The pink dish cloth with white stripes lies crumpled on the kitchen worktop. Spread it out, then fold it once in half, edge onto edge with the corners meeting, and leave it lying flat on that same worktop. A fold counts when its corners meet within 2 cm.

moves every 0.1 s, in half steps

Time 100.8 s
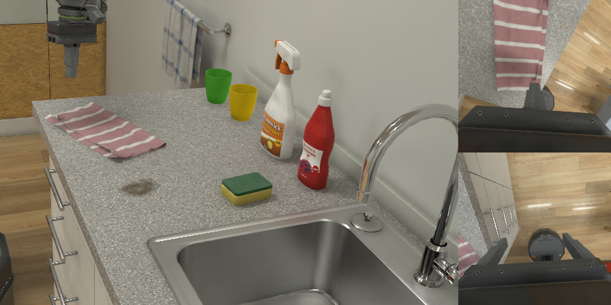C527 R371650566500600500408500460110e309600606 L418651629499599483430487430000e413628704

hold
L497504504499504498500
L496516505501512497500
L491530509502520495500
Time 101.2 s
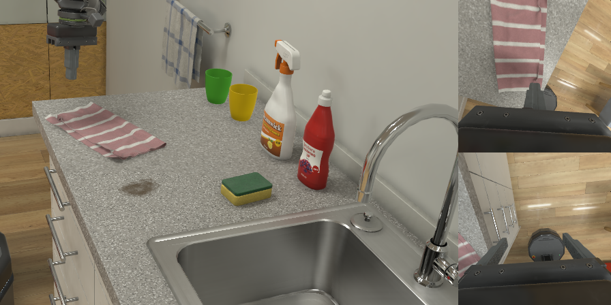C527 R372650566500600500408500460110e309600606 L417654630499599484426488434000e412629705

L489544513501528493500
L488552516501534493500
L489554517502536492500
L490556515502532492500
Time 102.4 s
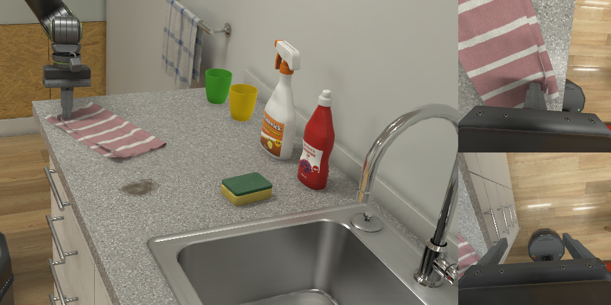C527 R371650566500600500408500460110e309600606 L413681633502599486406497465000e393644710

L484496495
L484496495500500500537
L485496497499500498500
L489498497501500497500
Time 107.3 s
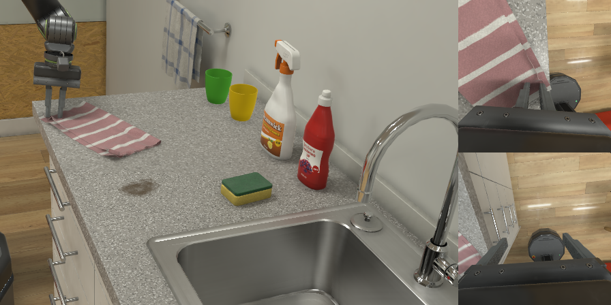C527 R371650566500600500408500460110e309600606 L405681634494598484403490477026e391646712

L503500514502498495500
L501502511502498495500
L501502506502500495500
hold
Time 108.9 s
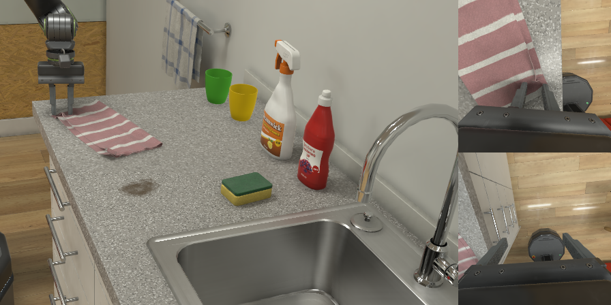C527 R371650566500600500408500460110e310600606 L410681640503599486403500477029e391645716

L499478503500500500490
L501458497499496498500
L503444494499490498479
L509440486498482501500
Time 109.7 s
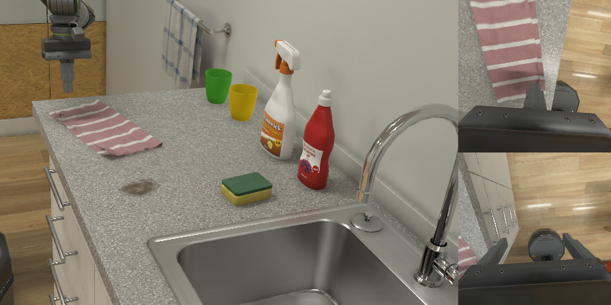C527 R372650566500600500408500460110e309600606 L415662634506599484411498454000e404636710

L508476489497484499500
L501488497
hold
hold
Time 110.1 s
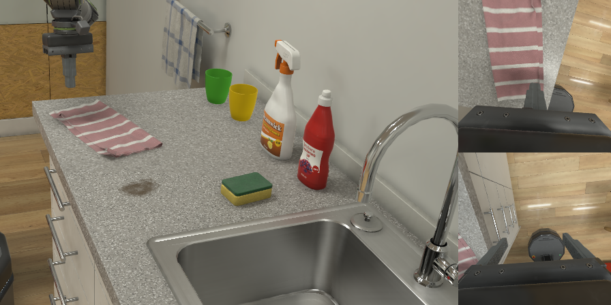C527 R371650566500600500408500460110e309600606 L416659632507598484415497448000e406635708

L498498501
hold
hold
L498498501
L498500501
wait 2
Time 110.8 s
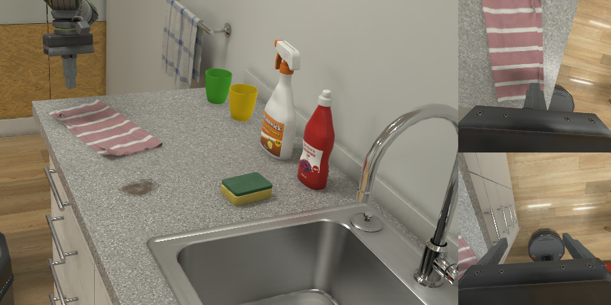C527 R371650566500600500408500460110e309600606 L417659632507598484415497448000e406635708

hold
L496510509503496505500
L493524520507492512500
L492538532509486518500
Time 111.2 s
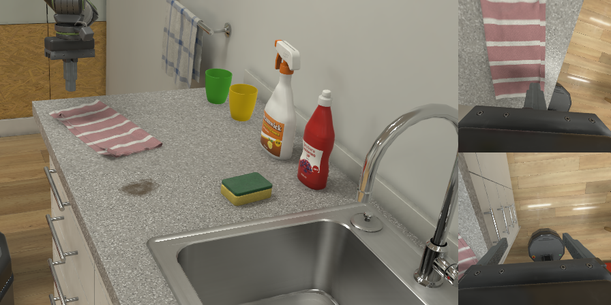C527 R371650566500600500408500460110e309600606 L416663635501599487417494444000e406635709

L490548537512484518500
L491554530510488515500
L493554520506492511500
L494550510
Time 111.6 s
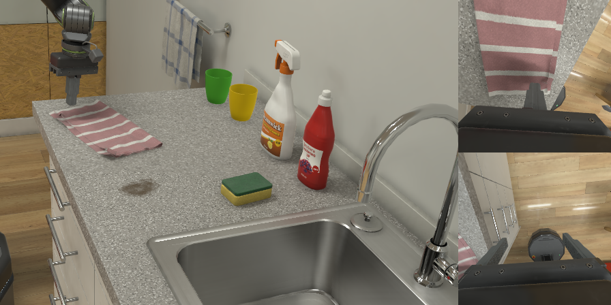C527 R372650566500600500408500460110e309600606 L415676641492599493423489437000e403637713

L496544505
L496528502500500500500
L498514501500500500510
L495504498
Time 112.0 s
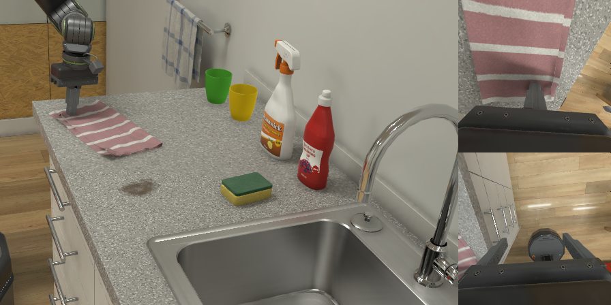C527 R371650566500600500408500460110e309600606 L415681641491599493423489437000e399640714

L490498494500500500521
L489500492501500497500
L490500494504500495513
L488500495504500495500
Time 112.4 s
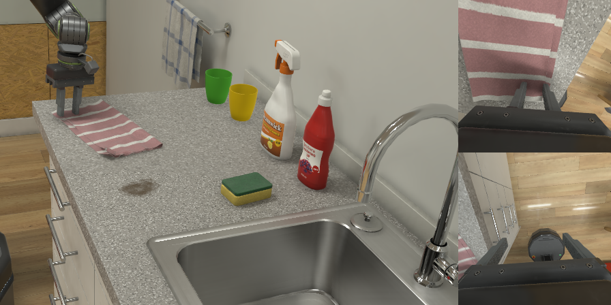C527 R371650566500600500408500460110e309600606 L413681639493600495423492437031e397642711

L491502496503500496500
L494500497503500496500
L496500500503500496500
hold
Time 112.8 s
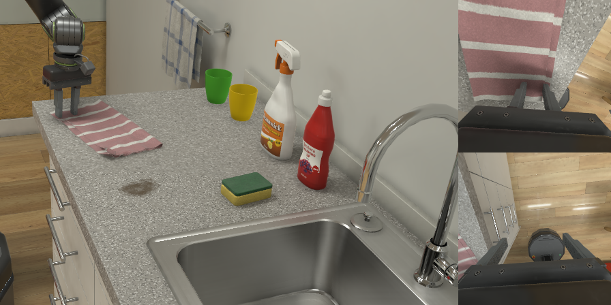C527 R371650566500600500408500460110e309600606 L412681638496600497423495437031e395644709

L496500502
L497502504503500496500
L499502503505500493500
hold
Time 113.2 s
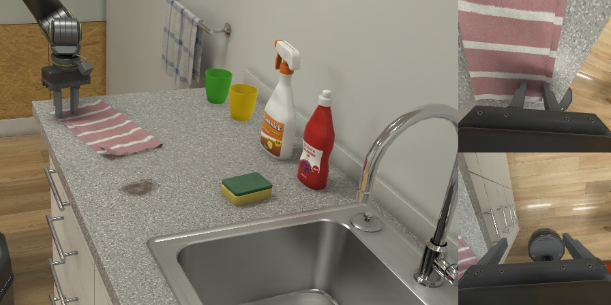C527 R371650566500600500408500460110e309600606 L412681639499600499423499437031e393645707

hold
hold
hold
L498500501502500499500
hold
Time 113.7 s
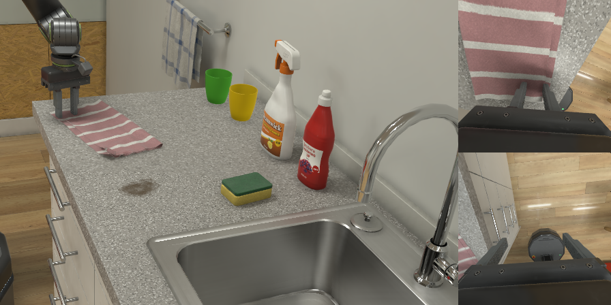C527 R371650566500600500408500460110e309600606 L412681639500600500423500437031e393645707

hold
hold
L498492501497500499500
L498480501494500501490
L500462496489500501500
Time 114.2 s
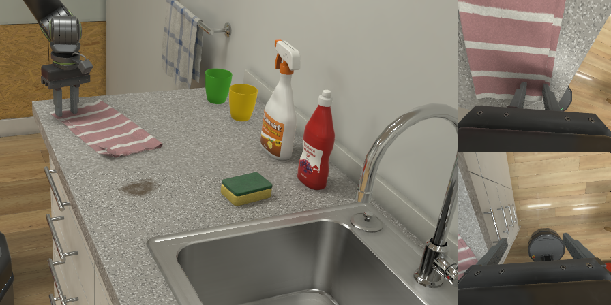C527 R372650566500600500408500460110e309600606 L412680639499600498423498437031e394644708

L502446490487500500477
L507438478485498497500
L511434465482498496469
L515434456482500496500
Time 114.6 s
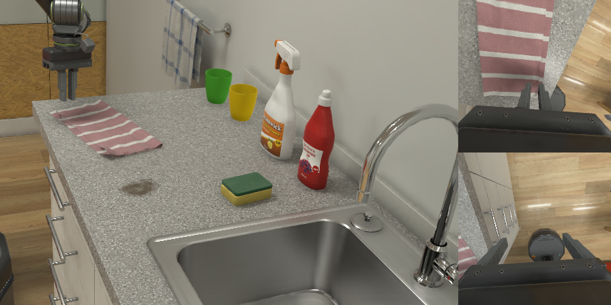C527 R371650566500600500408500460110e309600606 L414667634501599486423492437006e402638709

L517440455484500495500
L512454464488500495500
L508468477492500498500
L502482490
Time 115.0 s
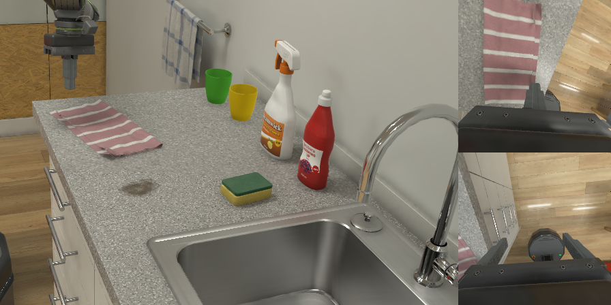C527 R371650566500600500408500460110e309600606 L418657626503597477423488437000e408634704

hold
hold
hold
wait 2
L493512520505504502500
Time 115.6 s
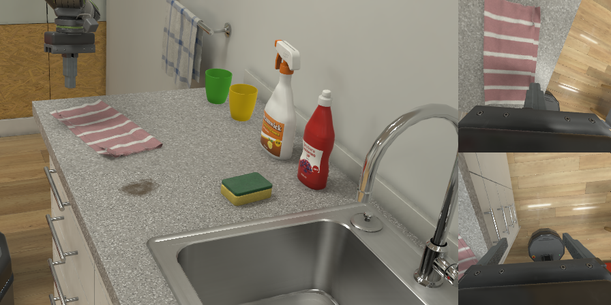C527 R372650566500600500408500460110e309600606 L418657625503597477423488438000e408633704

L486528542509508504500
L479544566514514509500
L475556581520518512500
L478562573519516510500
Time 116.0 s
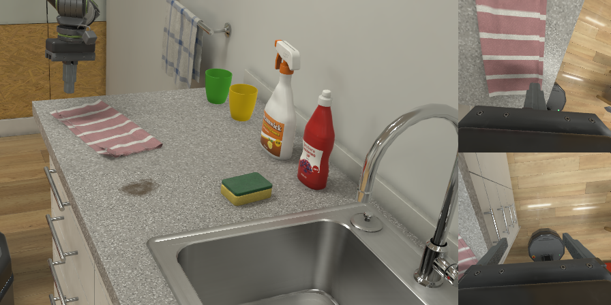C527 R371650566500600500408500460110e309600606 L414666638496599488418489444000e406634714

L483562552513510507500
L490558528507506505500
L496550509
L496534502
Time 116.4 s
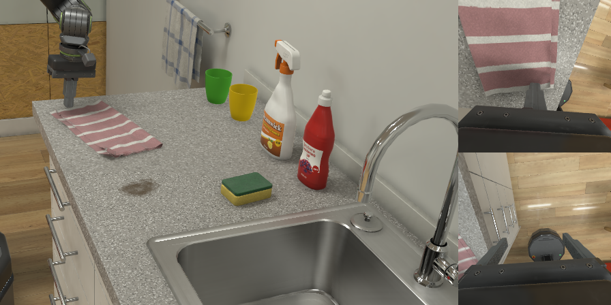C527 R371650566500600500408500460110e309600606 L412679645491599494415489448000e399638718

L496518500499500498510
L495504498
L492502498502500499519
L490502494503500496500
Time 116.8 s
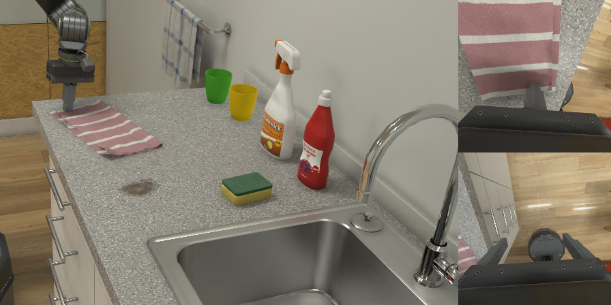C527 R371650567500600500408500460110e309600606 L411681645492600495415490448000e397640717

L488502495503498494528
L489502497503498494500
L492502498503500496500
L495504498503500496500
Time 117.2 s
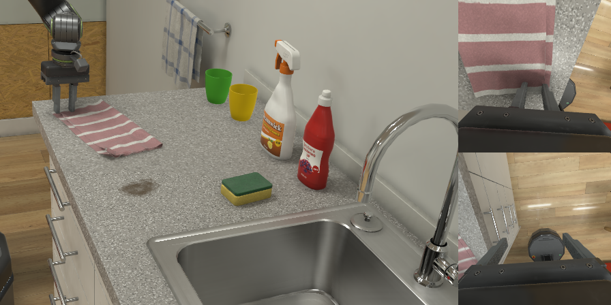C527 R371650566500600500408500460110e309600606 L410681644496600497415495448028e394643714

L496504500
hold
L496502502500500500500
L498504501503500496500
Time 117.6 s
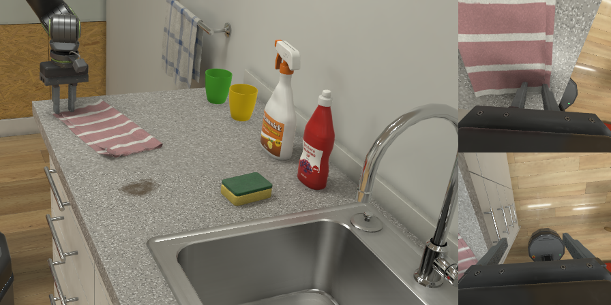C527 R371650566500600500408500460110e310600606 L410681644498600498415497448028e393644713

L498504501503500494500
hold
hold
hold
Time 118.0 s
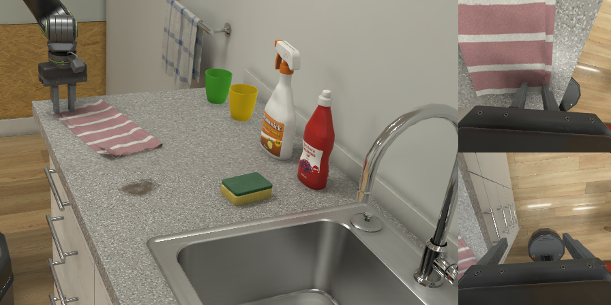C527 R371650566500600500408500460110e309600606 L410681644500600500415500448028e392645712

hold
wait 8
L498496501497500499500
L498486501496500500490
L497470499491500500490
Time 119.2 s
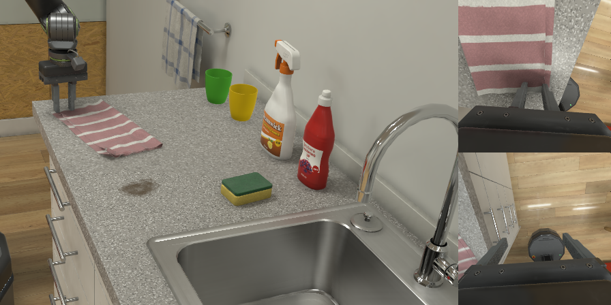C527 R372650566500600500408500460110e310600606 L410680643500600497415499448028e393644713

L497456495488500499472
L502450487487500498500
L509452479488498495500
L508462477490498494500
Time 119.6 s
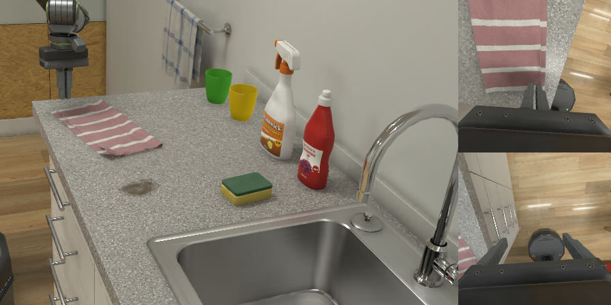C527 R371650566500600500408500460110e309600606 L411670640503599489415496447000e399639715

L507476483493500495500
L502488492
L499494498
hold
hold
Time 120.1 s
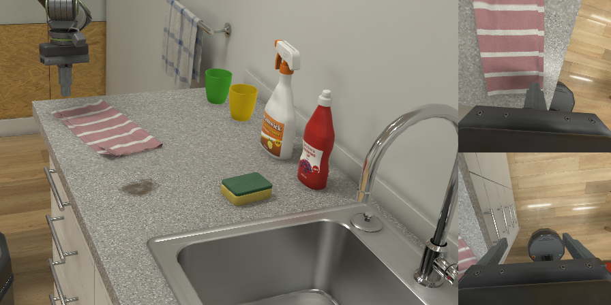C527 R371650566500600500408500460110e309600606 L412668638504599486415496448000e401638714

L503492505502504499518
L512484509504510498536
L523472517504518498500
L531462524505524497540
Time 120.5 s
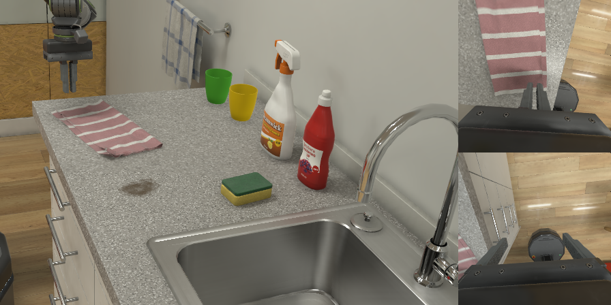C527 R371650566500600500408500460110e309600606 L415664640504599488411498454014e405634716

L536456528507528496539
L537454528507530496540
L537454528507530496528
L537454528507530496523
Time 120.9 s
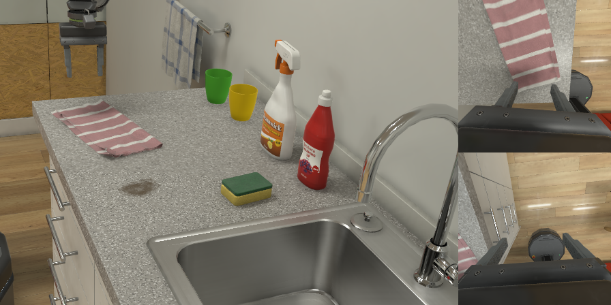C527 R372650566500600500408500460110e309600606 L424655646505600492403503475071e417619721

L537454528507528496500
L535458527505526497500
L525468521505520497500
L514480513504514498500
